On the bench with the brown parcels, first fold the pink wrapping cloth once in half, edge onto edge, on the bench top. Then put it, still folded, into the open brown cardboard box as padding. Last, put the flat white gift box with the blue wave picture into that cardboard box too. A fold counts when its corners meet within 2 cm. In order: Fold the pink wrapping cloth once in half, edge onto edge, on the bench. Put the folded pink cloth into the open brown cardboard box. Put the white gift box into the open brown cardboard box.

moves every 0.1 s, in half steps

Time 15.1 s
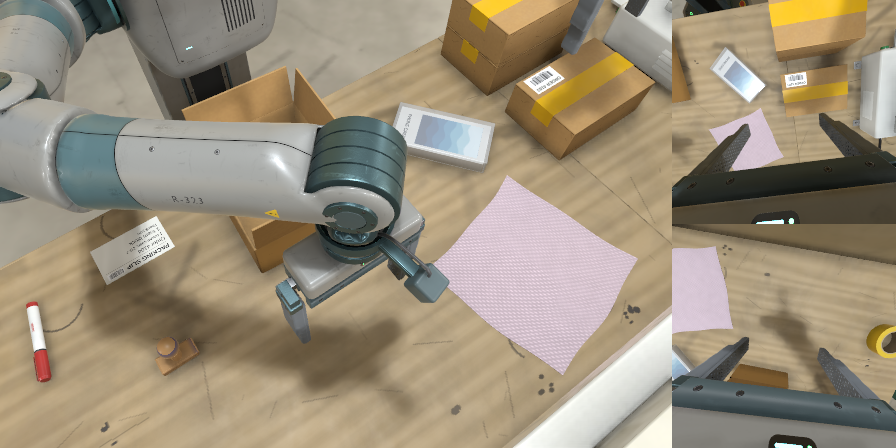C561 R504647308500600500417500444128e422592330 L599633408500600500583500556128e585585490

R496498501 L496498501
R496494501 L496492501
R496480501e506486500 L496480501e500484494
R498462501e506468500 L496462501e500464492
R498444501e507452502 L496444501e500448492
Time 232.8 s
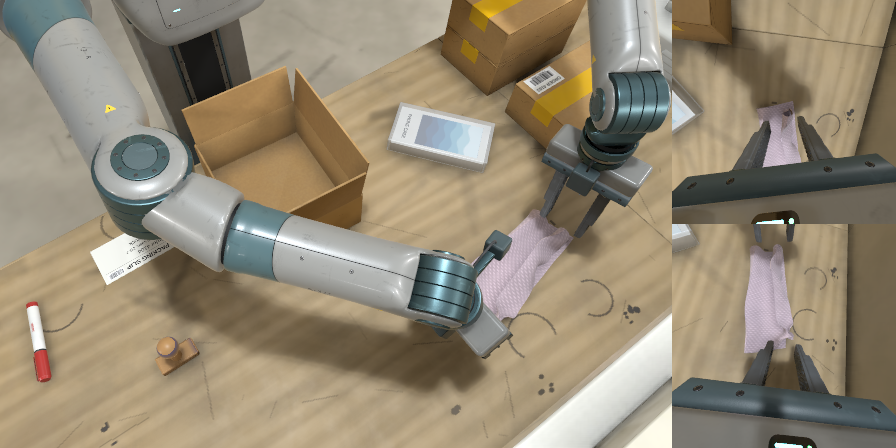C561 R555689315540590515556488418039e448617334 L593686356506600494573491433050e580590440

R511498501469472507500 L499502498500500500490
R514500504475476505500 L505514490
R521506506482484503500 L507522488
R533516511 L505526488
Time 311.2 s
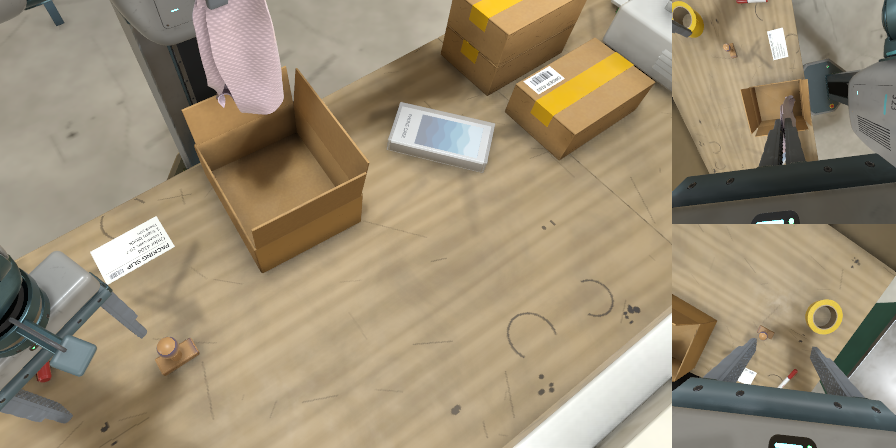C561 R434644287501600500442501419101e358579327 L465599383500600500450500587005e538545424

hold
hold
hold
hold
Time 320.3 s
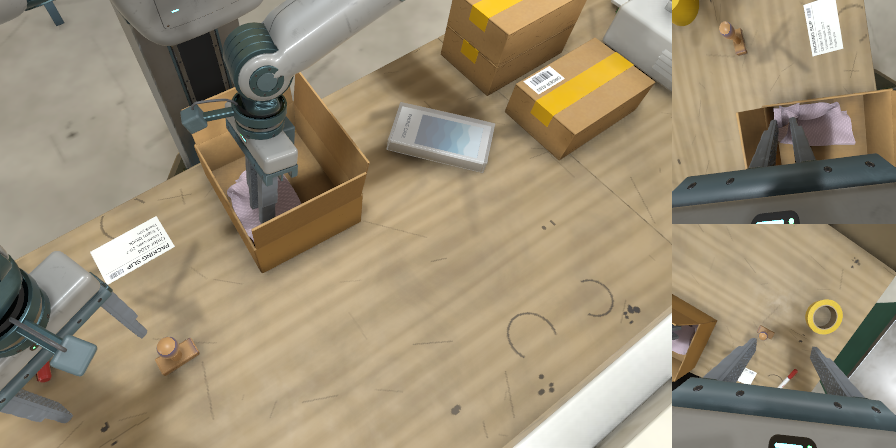C561 R434644287501600500442501419101e358579327 L470673356489598482449510586022e546576408

L470480561502502520500
L466510569502502522500
L470532561502502520500
L476544545503502516500
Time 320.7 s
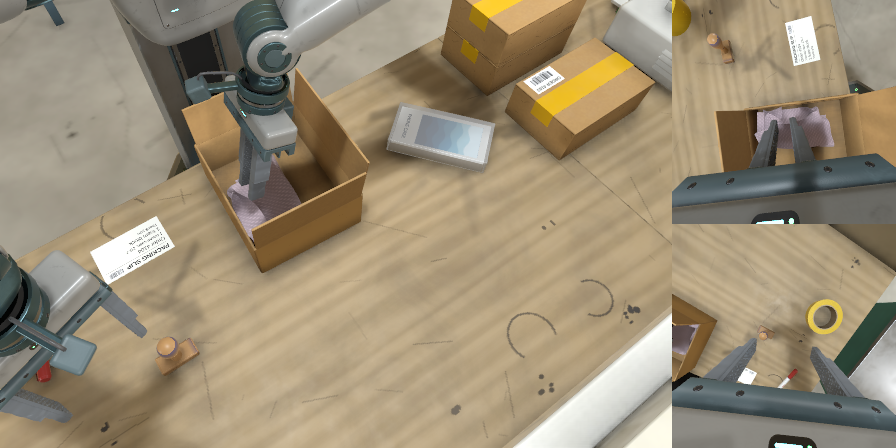C561 R434644287501600500442501419101e358579327 L465673366478596483449503586022e551577411

L482542532502500512500
L489528520
hold
hold
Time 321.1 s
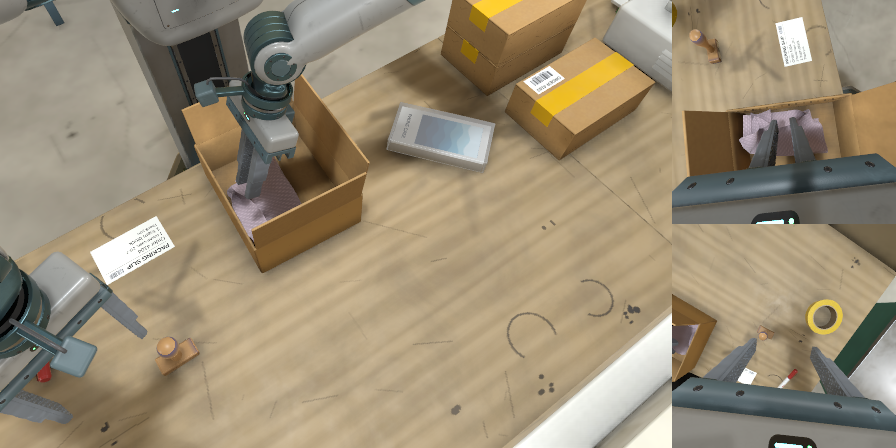C561 R434644287501600500442501419101e358579327 L463679369473595484449500586022e554583411

hold
hold
L504504513505502496496
L510510528512502492500
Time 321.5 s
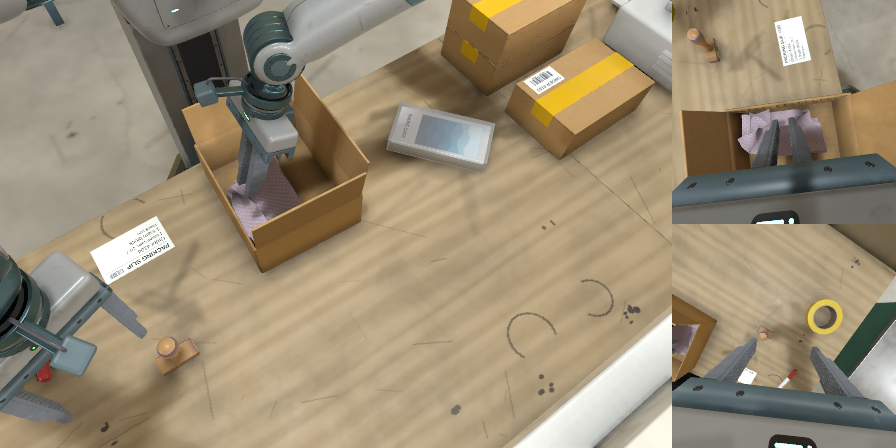C561 R434644287501600500442501419101e358579327 L463679370474595486450499586018e553583411

L516518545523502487496
L520522559530502483500e473496481
L521526565535504479496
L522528567537504477500
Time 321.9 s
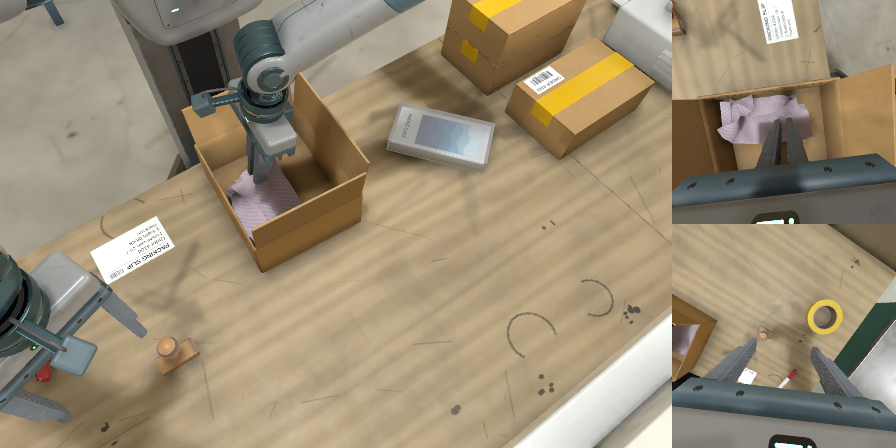C561 R434644287501600500442501419101e358579327 L466683380484599503450489586010e550582408

L521530563537504478497
L517534558536504481500
L515536550535504485497
L511536543534502488500
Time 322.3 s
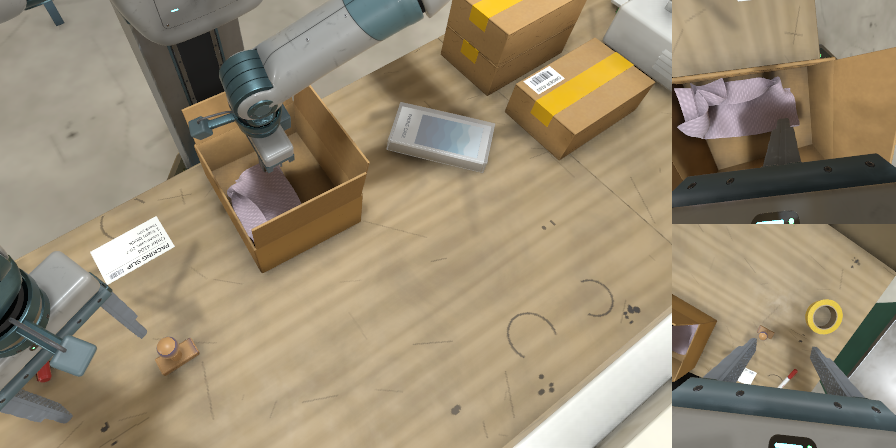C561 R434644287501600500442501419101e358579327 L469689389495597525450476583000e544586403

L507530531526502490500
L504526522517502493500
L502524512
L502524506
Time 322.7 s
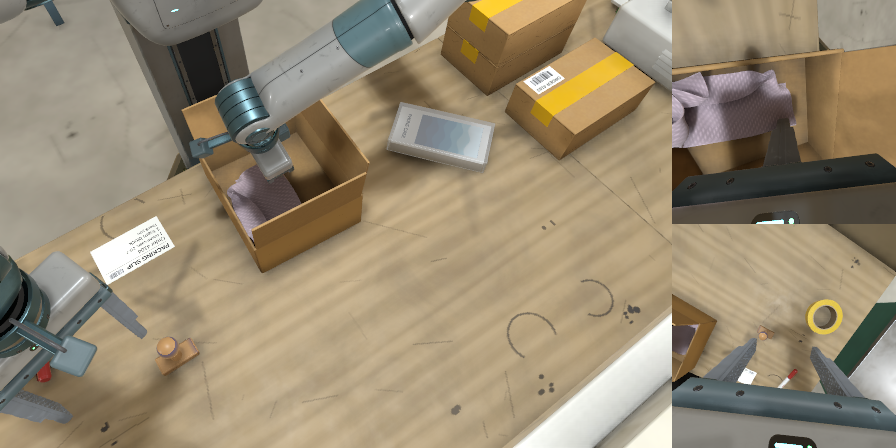C561 R434644287501600500442501419101e358579327 L470694392499594535450469581000e540592399

L501524504
L501524504
L503516510500498500500
L505508515502498499500
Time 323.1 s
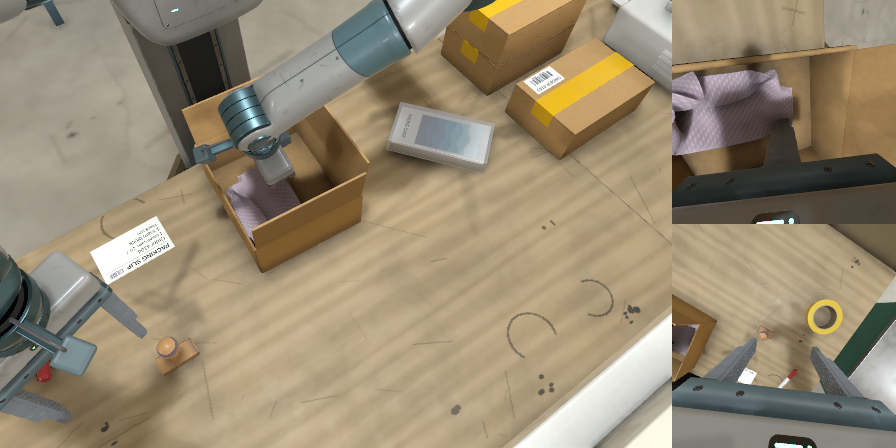C561 R434644287501600500442501419101e358579327 L470698393498594535450469581000e540595399

L506500521
L507498523502500501500
L507498523
L506498521
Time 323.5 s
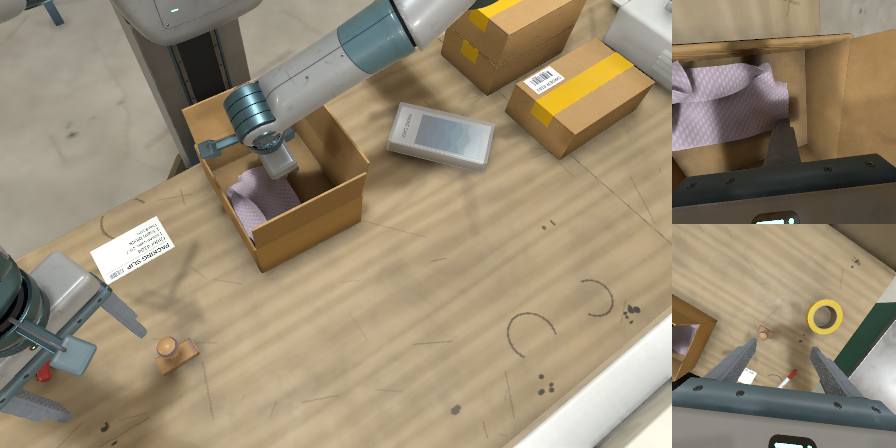C561 R434644287501600500442501419101e358579327 L471698396498593536450468580000e542595400

L505500524502500501500e510498505
L504498522
L504498522502500501500
L506498521
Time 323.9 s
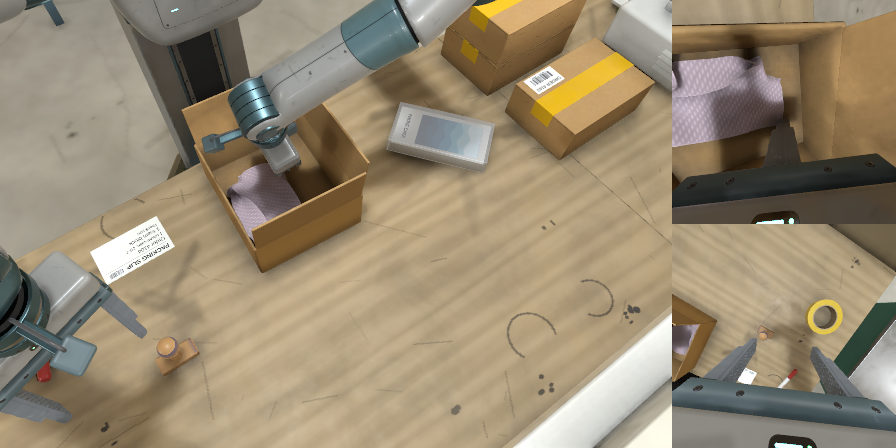C561 R434644287501600500442501419101e358579327 L472698400497593537450466580000e543594400

L505500517
hold
hold
hold
L497478497499500502500
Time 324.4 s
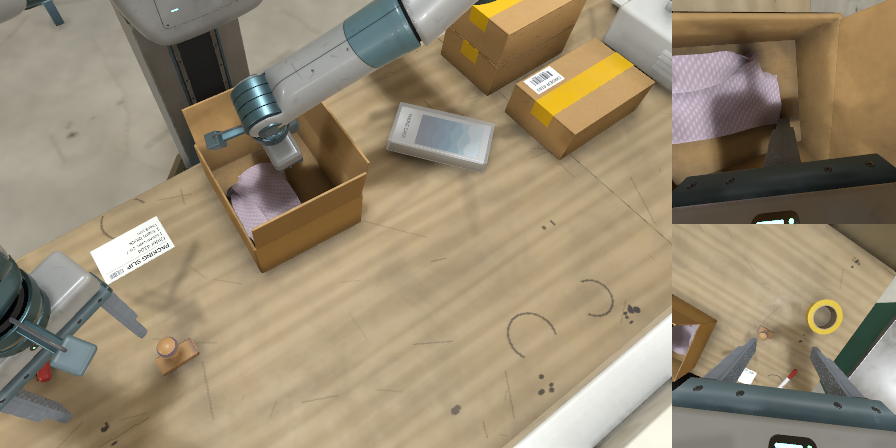C561 R434644287501600500442501419101e358579327 L472698401497593538450466580000e544594401

L494462487495500504500
L486454469490498507500
L478464452488498508500
L472482442488498508500
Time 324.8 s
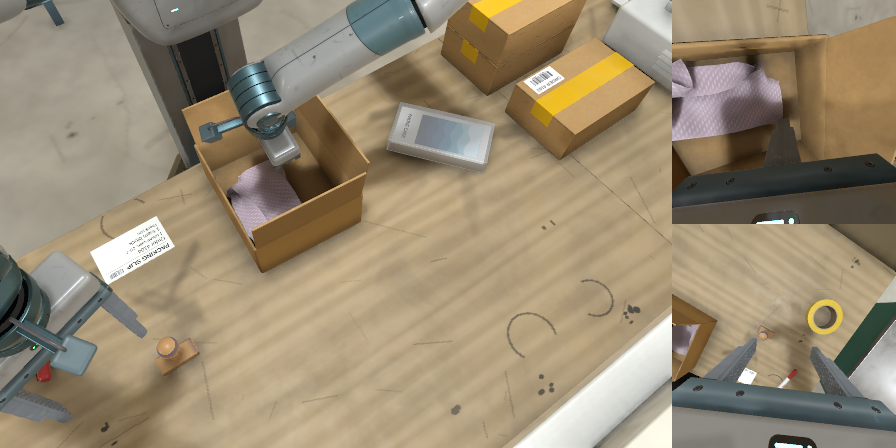C561 R434644287501600500442501419101e358579327 L471692396494594533450468581000e545591402

L470498442490498507500
L479512458
L487520477
L496524493
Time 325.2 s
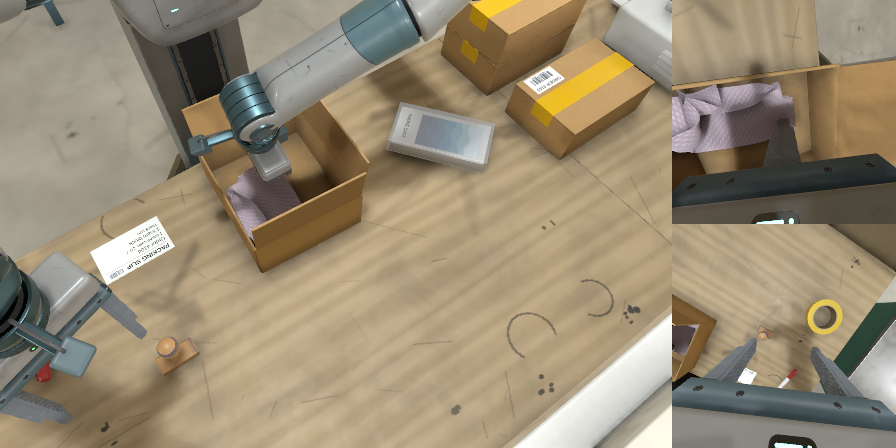C561 R434644287501600500442501419101e358579327 L466693388491595529451470582000e543593400

L498526501498500501500
L501526502
L501526502e496516495
Le497510497
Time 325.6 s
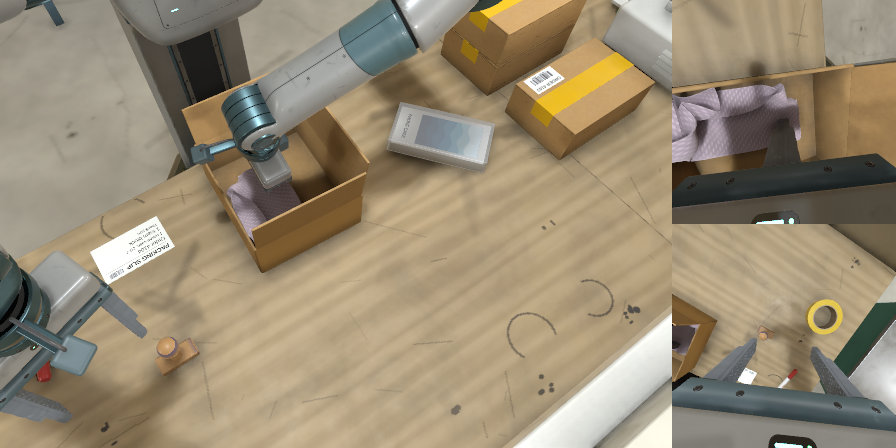C561 R434644287501600500442501419101e358578327 L466698388491595529451470582000e542596399

L501508502
hold
hold
hold
L502500508
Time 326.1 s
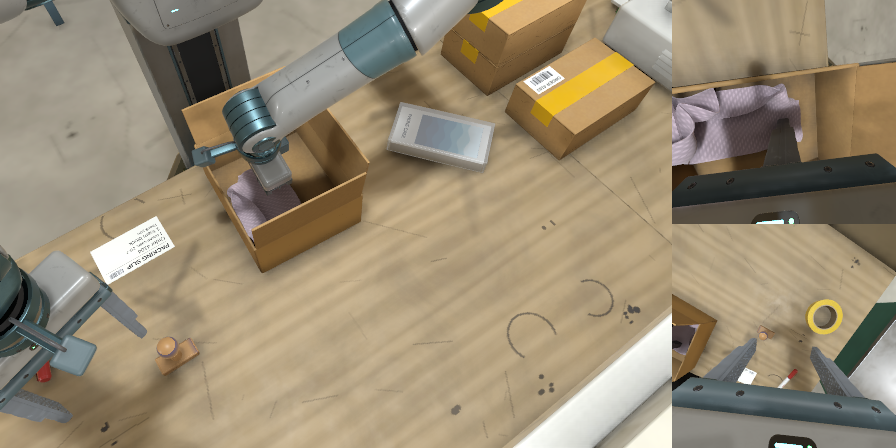C561 R434644287501600500442501419101e358579327 L466699388491595529451470582000e542596399

L504502513
L506502519502500499500
L506502521
L507502523504502499500
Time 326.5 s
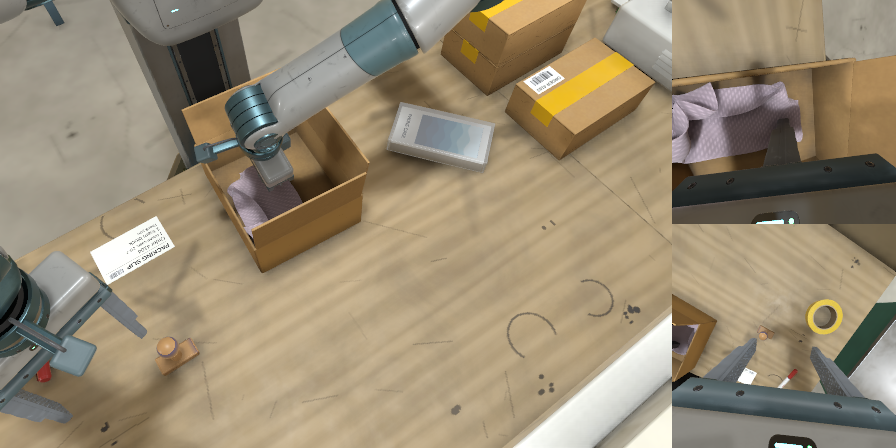C561 R434644287501600500442501419101e358579327 L467699390491595529451470582000e543596400

L507502523504502499500
L507502523
L507502523504500499500
L507502525506500498500
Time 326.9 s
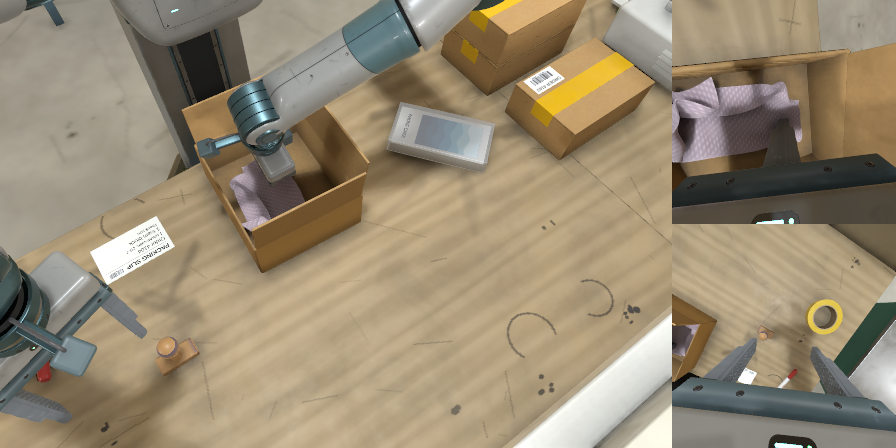C561 R434644287501600500442501419101e358579327 L468699393491595531451469582000e544596400

L507502523
L505502517
L503502512
hold
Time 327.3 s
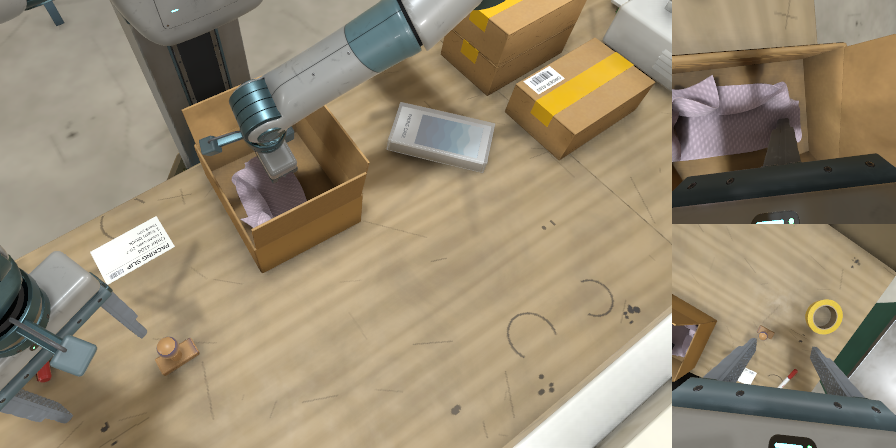C561 R434644287501600500442501419101e358579327 L469699395491594532451468581000e544596401

hold
hold
L494502502497498505500
L488502495495498510500
L481502491491496517500
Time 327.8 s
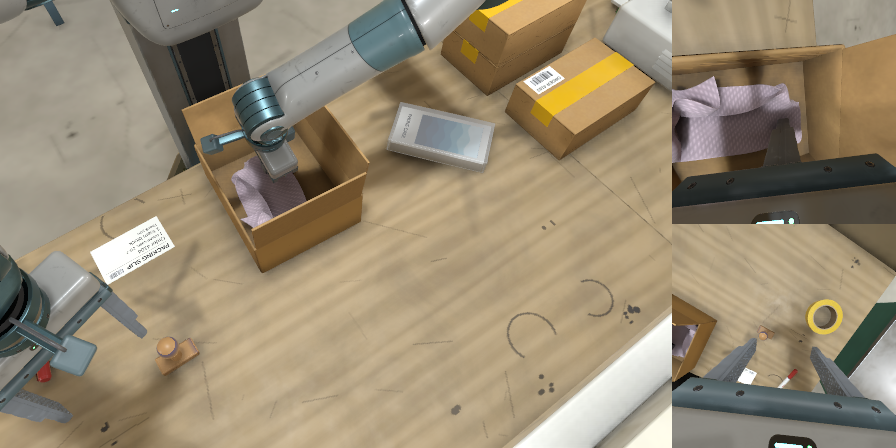C561 R434644287501600500442501419101e358579327 L467699394488594530451468581000e546597401

L478502488489496520500
L476502488487496520500
L477500486487498519500
L477500486487498519500
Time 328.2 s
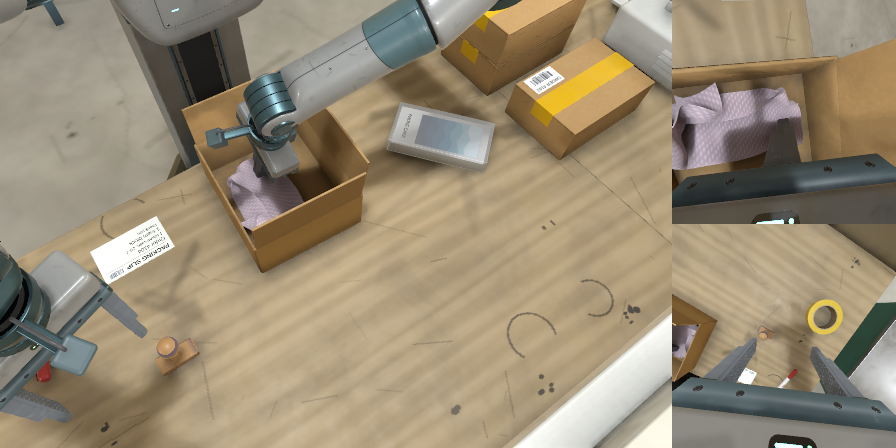C561 R434644287501600500442501419101e358579327 L464699392477594524453468583000e550599404

L477500486487496519500e521516515
Re508494500 L478500488489496518500
L480500489490496515500
L487500491493498511500
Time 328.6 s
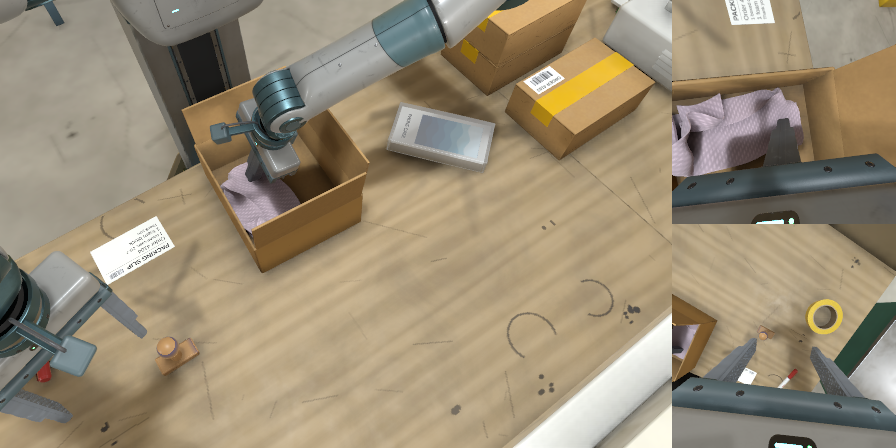C561 R434644287501600500442501419101e358578327 L461699389469593518454469583000e554601407

hold
hold
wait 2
L497502509501500502500
L496502516502500501500
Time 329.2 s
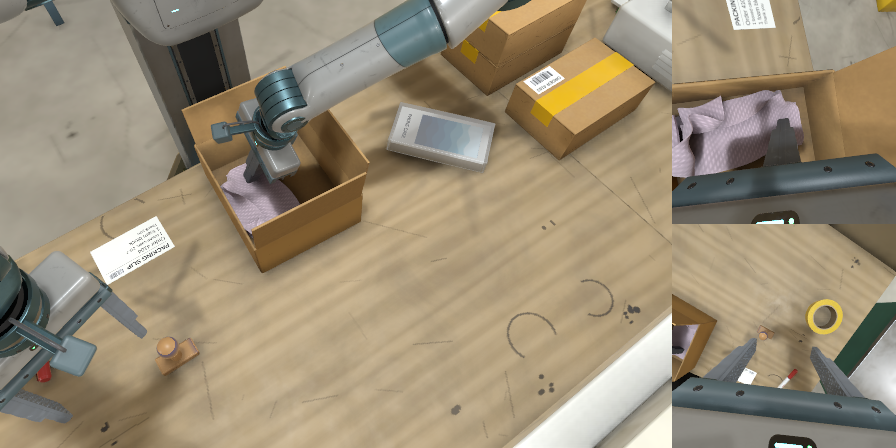C561 R434644287501600500442501419101e358578327 L460699389466593516455469584000e554602407

L496502520505502503500
L496502522507502502500
L496502522
L496498522506500500500
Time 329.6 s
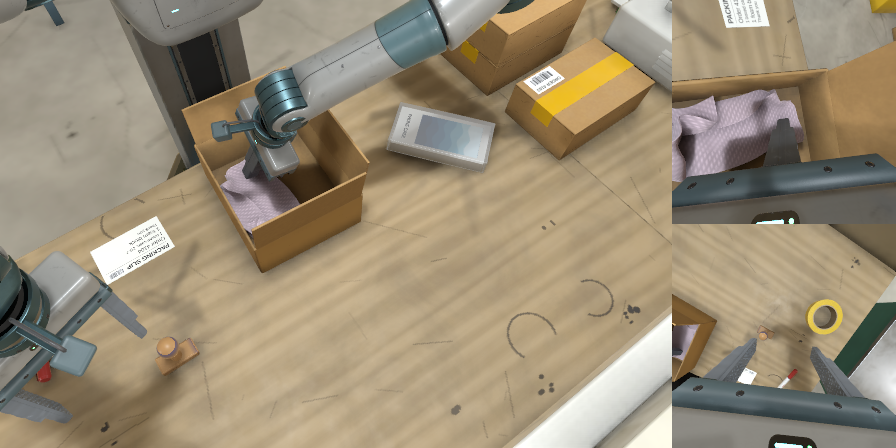C561 R434644287501600500442501419101e358578327 L459699391466592519456466583000e555603407

L499484517506500498500
L501470510505502496500
L508460506506502492500
L517462508506504486500
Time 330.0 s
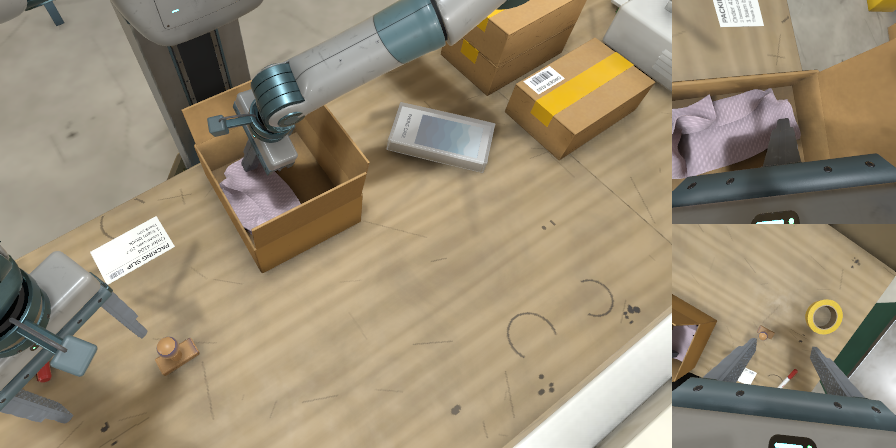C561 R434644287501600500442501419101e358578327 L459695393468592522456465582000e554600407

L534470511508504479500
L549478510510506472500
L550484512511504474500
L541488511508504477500
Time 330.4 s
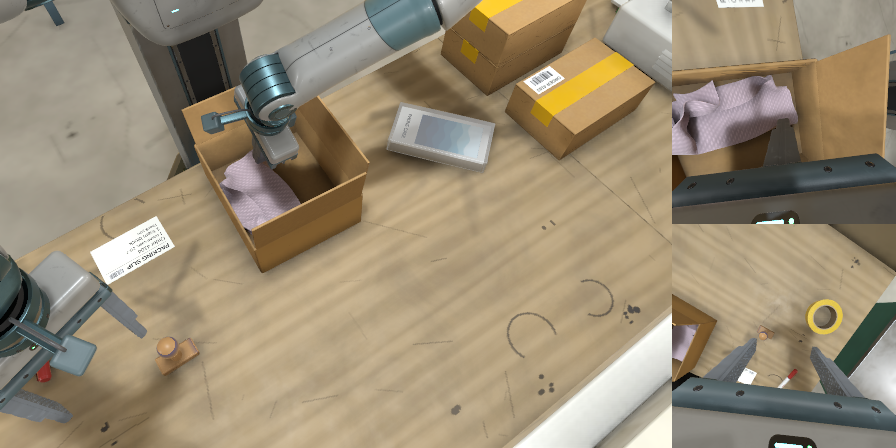C561 R434644287501600500442501419101e358578327 L466691395481594528453466582000e550593406

L525494507504502486500
hold
hold
hold
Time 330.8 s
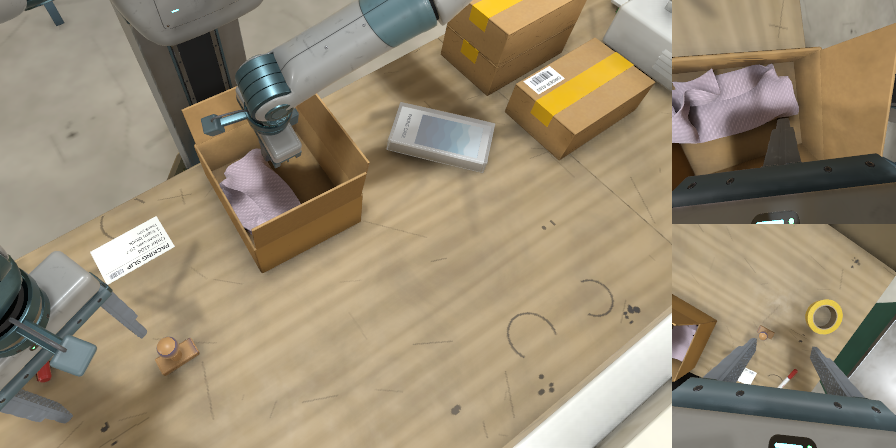C561 R434644287501600500442501419101e358578327 L469690395487594530452468581000e549591405

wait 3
L499500502
hold
hold
L512512511503500497500
L520524517505502494500
L520536517
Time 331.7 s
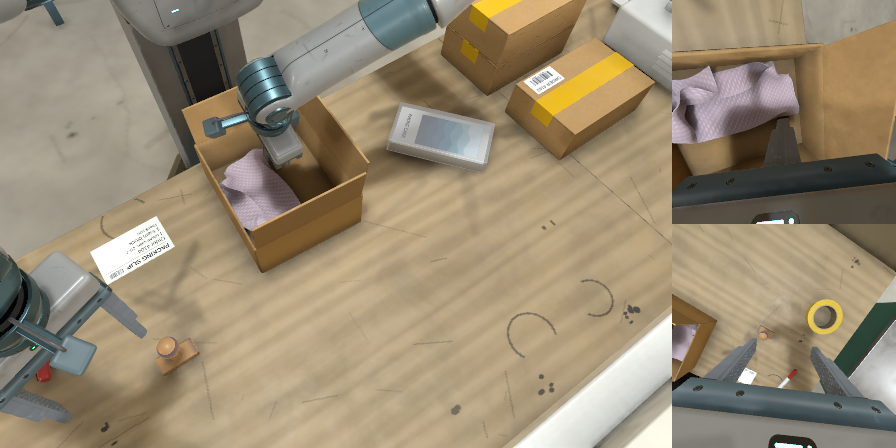C561 R434644287501600500442501419101e358578327 L470692396489594532451467581000e549592405

L512536511
L501532504498500501500e498520494
L491526498495498506500e501516498
L483516492493498511500e507516502
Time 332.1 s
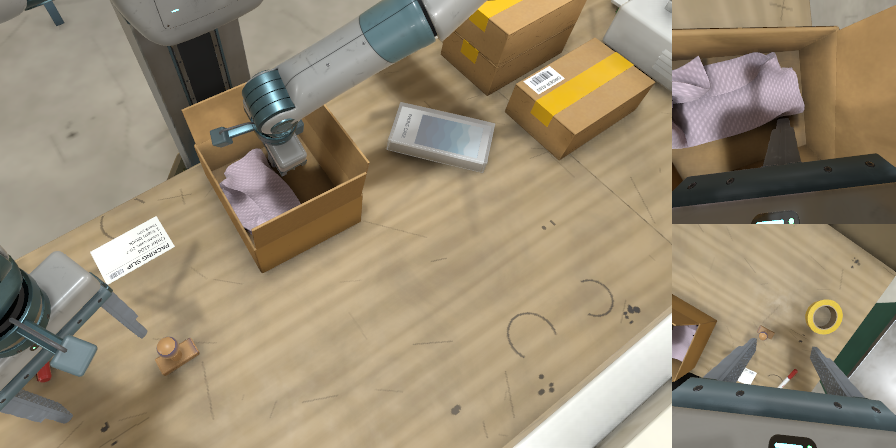C561 R434644287501600500442501419101e358578327 L471698397489594532452467581000e549595404

L478508490490496515500
L476500488490496515500
L476498488490496515500
L478498488491498513500
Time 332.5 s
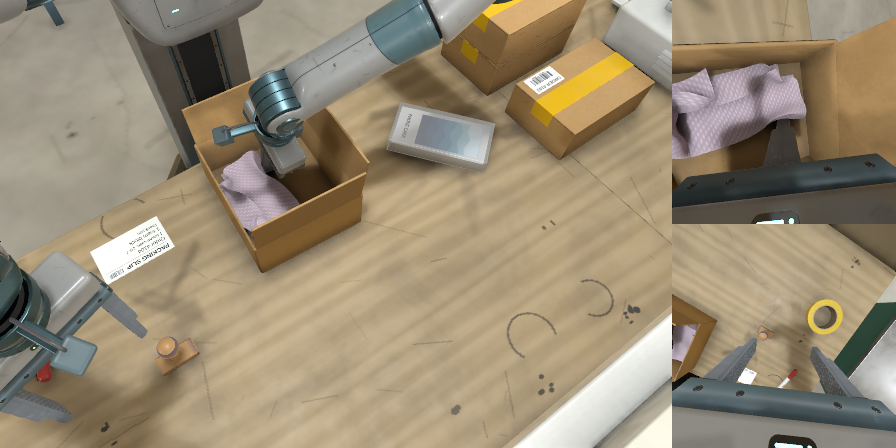C561 R434644287501600500442501419101e358578327 L467699395480594526453467582000e551598405

L478498490491498513500
L481498491493498512500
L481496491493498512500
hold
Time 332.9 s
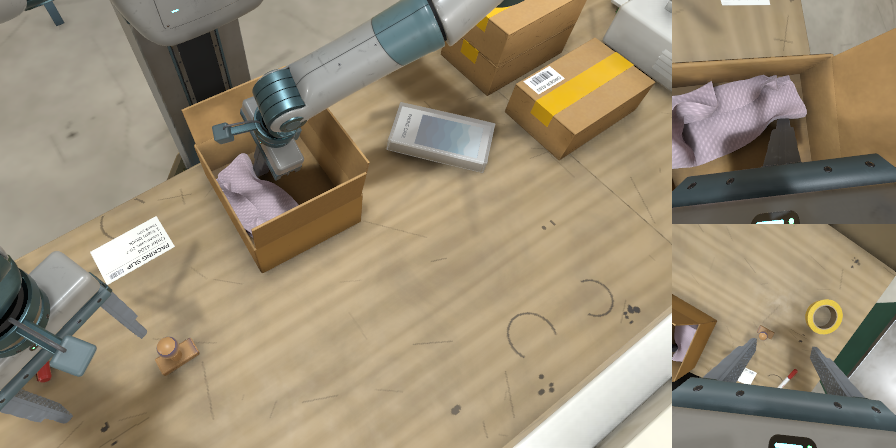C561 R434644287501600500442501419101e358578327 L464699393473594522454467583000e554600407

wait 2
L499500502
hold
L501498504
L506490507
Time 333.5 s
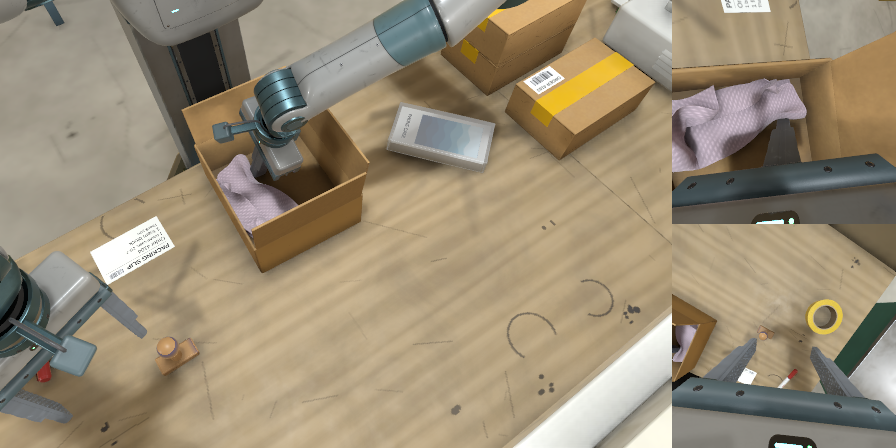C561 R434644287501600500442501419101e358578327 L463699392471593521455467583000e554601407

L511482509
L513466509498500499500
L512452505495500497500
L507442496491498497500
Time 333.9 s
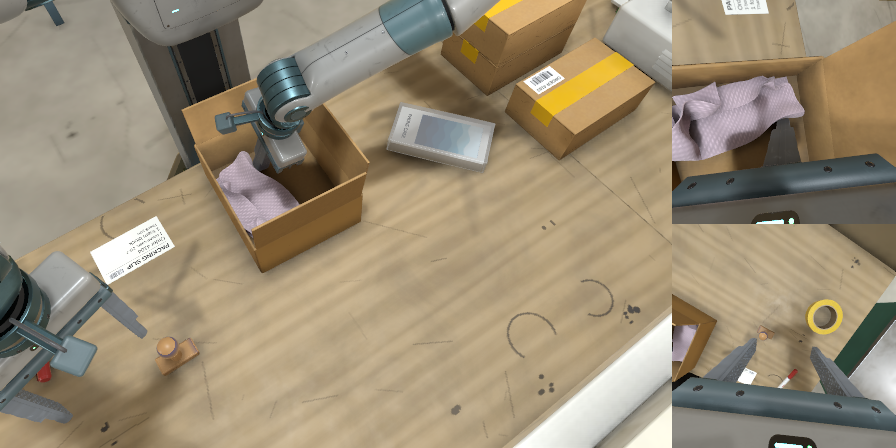C561 R434644287501600500442501419101e358578327 L465694393472594520454469583000e556597409

L500446485488498495500
L493460469477498494500
L486476454469496493500
L480488441460496493500e462452486
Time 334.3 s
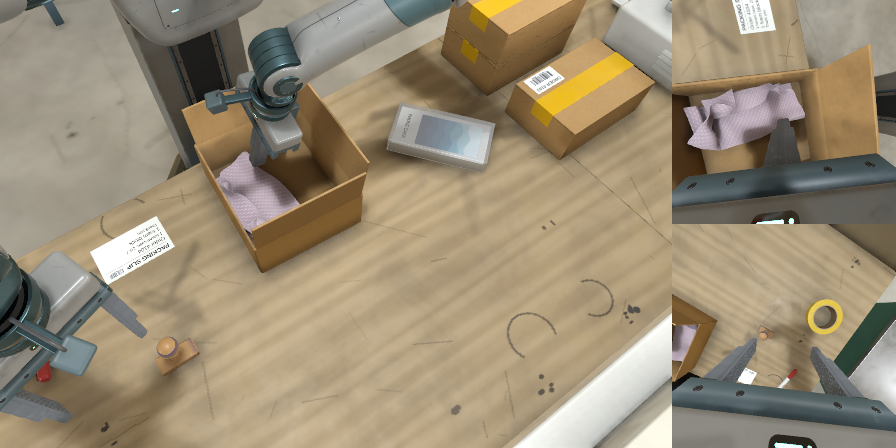C561 R434644287501600500442501419101e358578327 L464687388475596508452480586000e554588410

L478494433458494494500e459456483
L476494434458496494500
L477494438460496493500
L481494449467496495500
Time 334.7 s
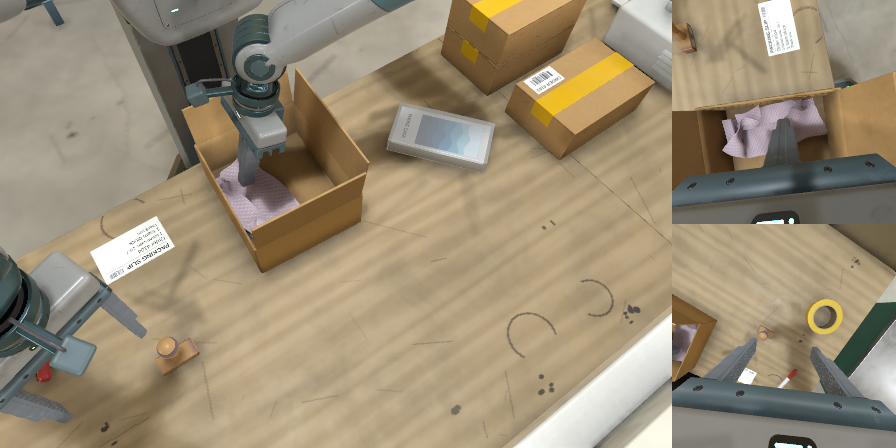C561 R434644287501600500442501419101e358578327 L460686376479597484449503586000e547581406

L487496462476496497500
L492496479485498498500
hold
hold
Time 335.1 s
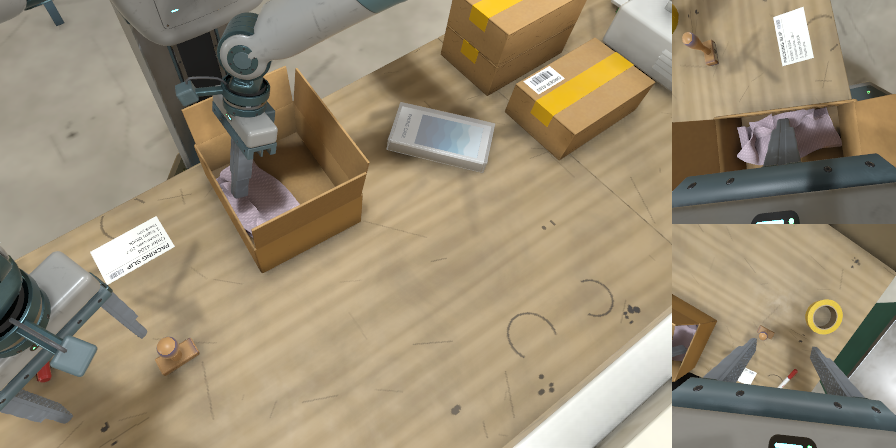C561 R434644287501600500442501419101e358578327 L458685371481595473448513584000e544581404

hold
L503500512507500502500
L506502519515502502500
L509502531526502503500e509494508
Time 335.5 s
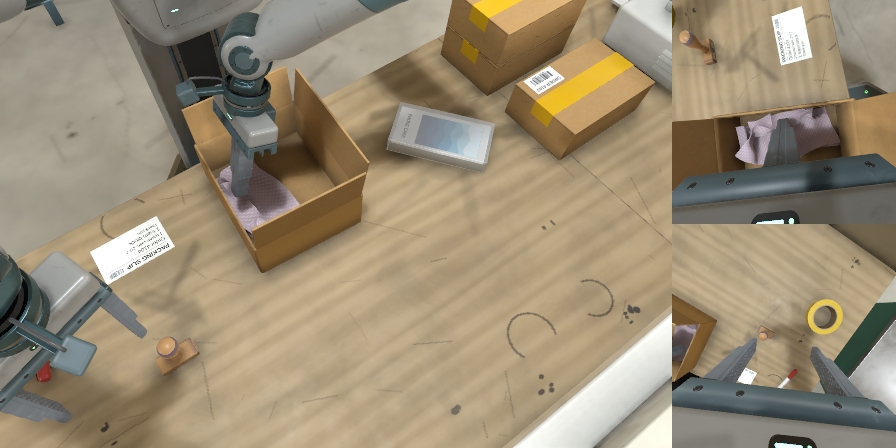C561 R434644287501600500442501419101e358578327 L458686372481595477448510585000e544581405

L512502540533504505500e513500509
L512502547540504507500
L512502547542506506500
L509504543540506507500
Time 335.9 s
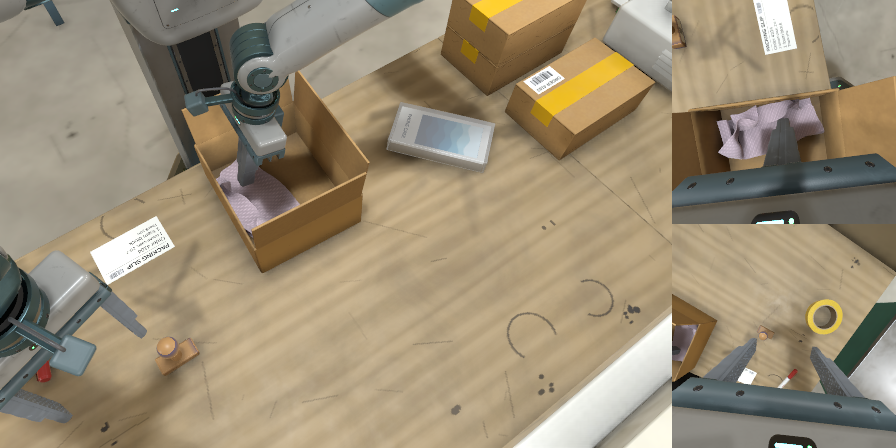C561 R434644287501600500442501419101e358578327 L460686379477597498450490586000e547582406

L506508536535504506500
L504518528526502505500
L504530522519502501500
L505540515512502498500
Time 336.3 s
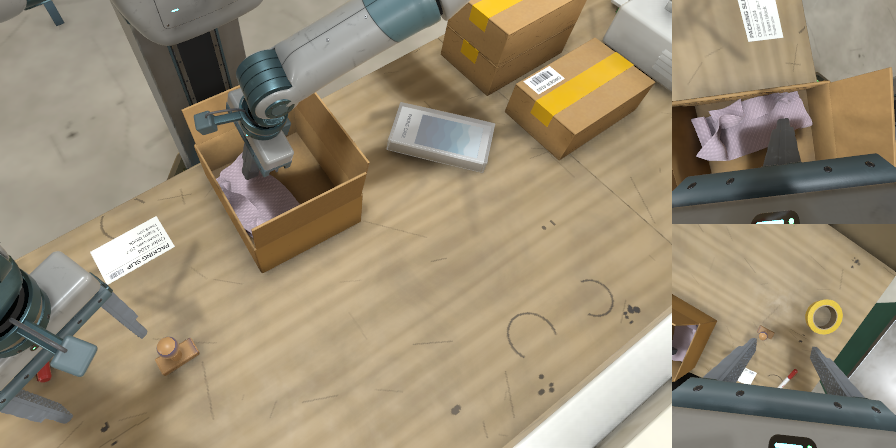C561 R434644287501600500442501419101e358578327 L461689384475595516453474584000e549590405

L503542510508502498500
L501538504
L501532502502500499500
L501528502
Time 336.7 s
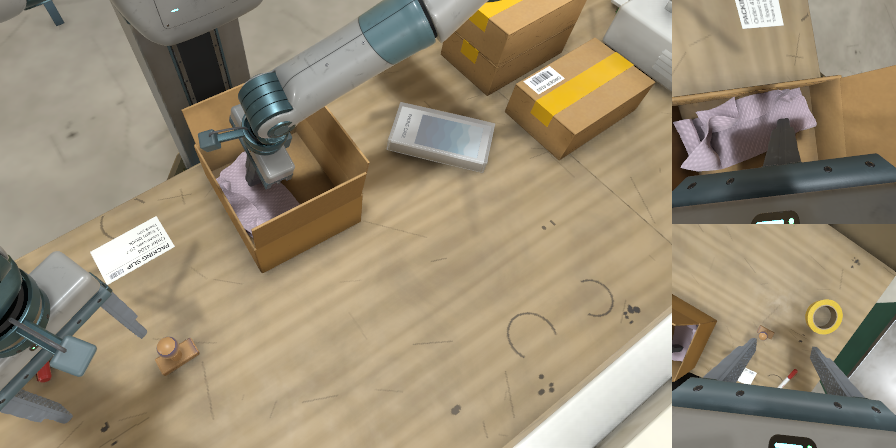C561 R434644287501600500442501419101e358578327 L462696385476595520453471583000e548596403

L501522504e494516493
L498514509500500500500e494508495
L496506516502500501500e498504499
L496502520e500508500
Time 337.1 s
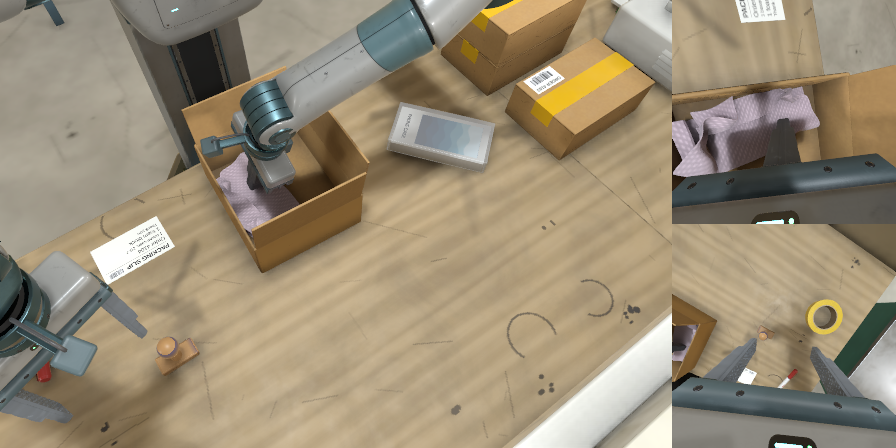C561 R434644287501600500442501419101e358578327 L462699385476595520453470583000e548597403

L496502522505500503500e507510502
L497502524
L497502524505500503500
L495502525
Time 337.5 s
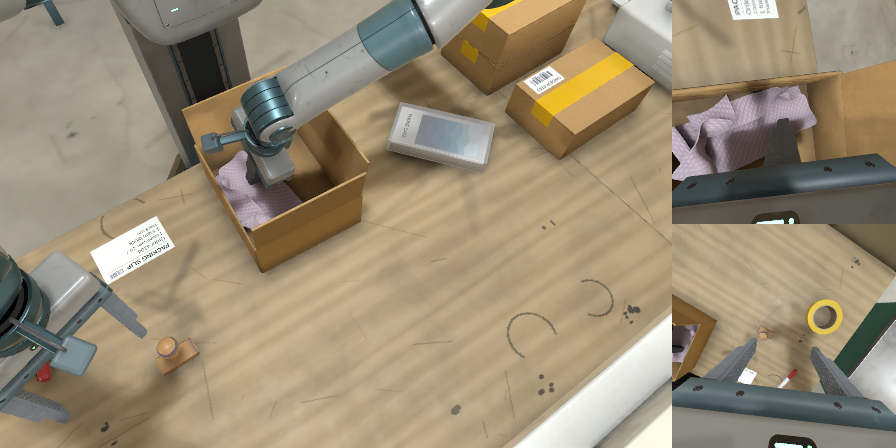C561 R434644287501600500442501419101e358577327 L461699388474594522453468583000e548597403

L495502525505502503500
hold
L500502513
hold
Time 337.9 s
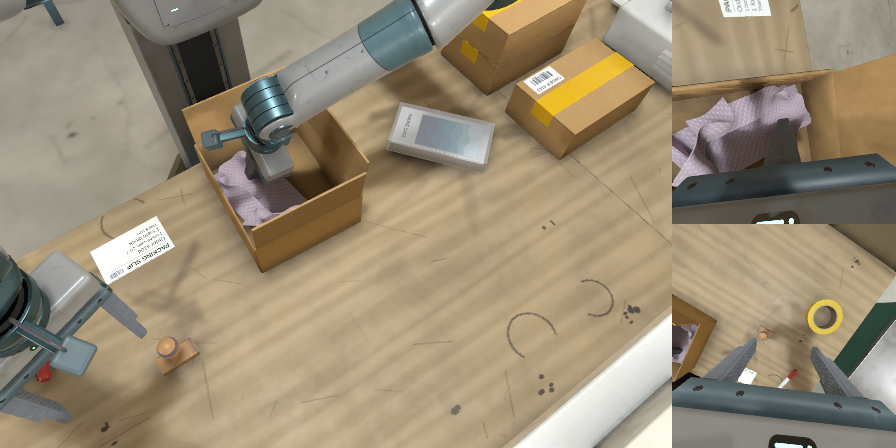C561 R434644287501600500442501419101e358577327 L460699391474593524455466582000e549598403

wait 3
L497502511502500501500
L494502516506500505500
L494502523508500506500
L492502523508500506500
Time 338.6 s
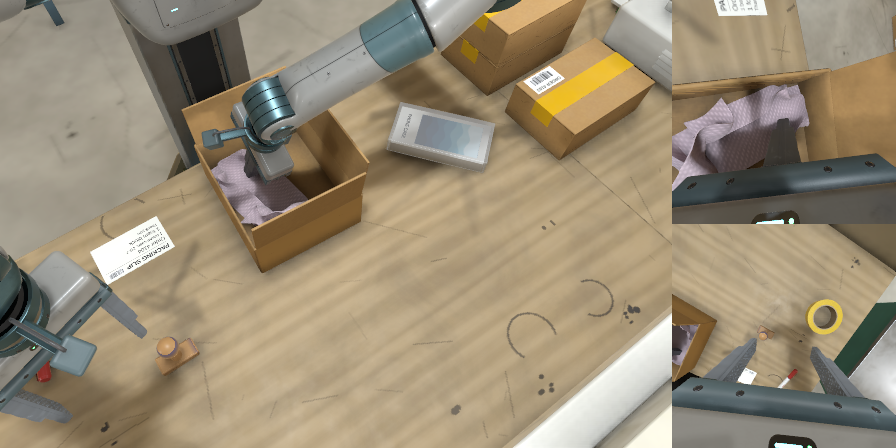C561 R434644287501600500442501419101e358577327 L460699392472592526455463582000e550600404

L492502523510500505500
L492502523
L495502518507500504500
hold
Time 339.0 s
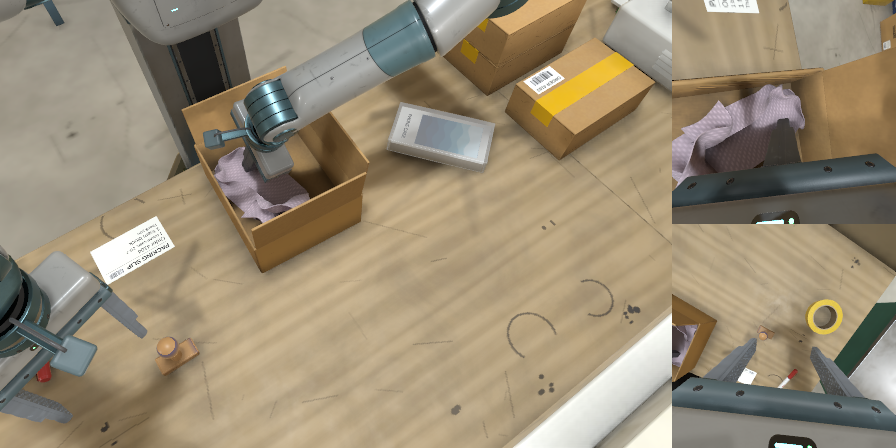C561 R434644287501600500442501419101e358577327 L459699395470590530456459580000e550602404

hold
L499502504500500500500
hold
hold
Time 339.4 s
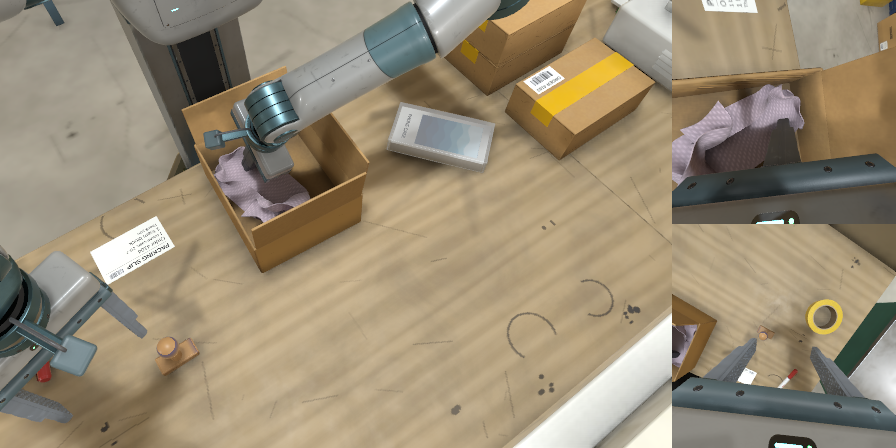C561 R434644287501600500442501419101e358577327 L458699396470590531457458580000e550603404

L501498504
L501492504
L501488502
L502482501
L504474499498500499500
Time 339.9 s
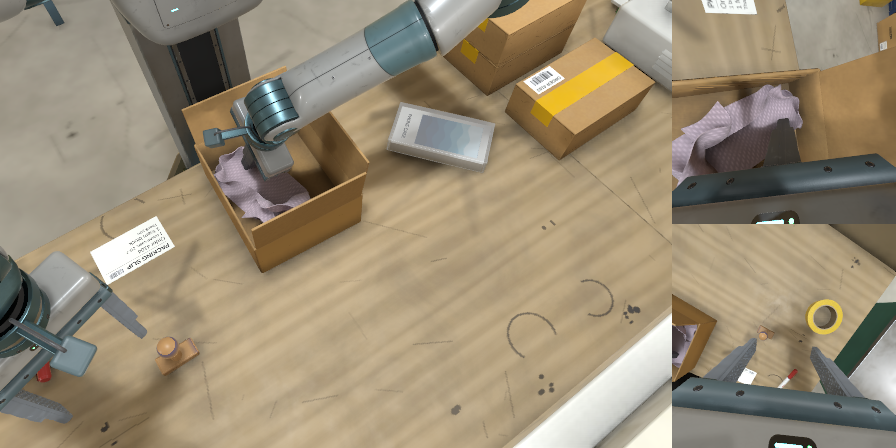C561 R434644287501600500442501419101e358577327 L459697396470590531457458580000e551602404

L503464497494498500500
L504454493489498499500
L505446490487498498500
L503450482482498497500
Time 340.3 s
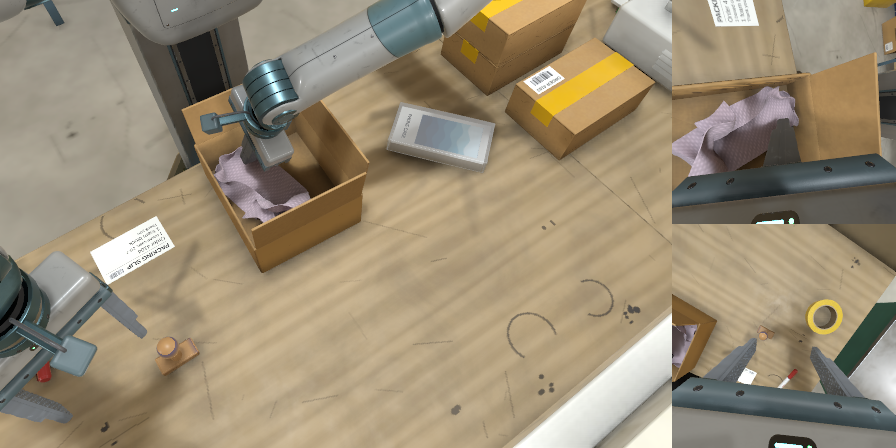C561 R434644287501600500442501419101e358577327 L459690394470592526455462581000e552595406

L501462475478498496500
L497478463471496494500
L495488456464496492500e473436500
L492494452459494489500e463436494
